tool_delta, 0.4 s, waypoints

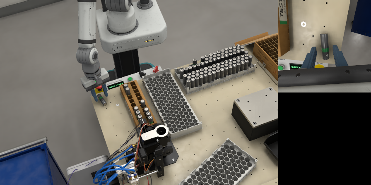R -274 1115 949, 7 99 -12, -86 0 -51, 38. Camera 1144, -7 76 65, 100 9 0

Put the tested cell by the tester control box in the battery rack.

R483502498500554500500
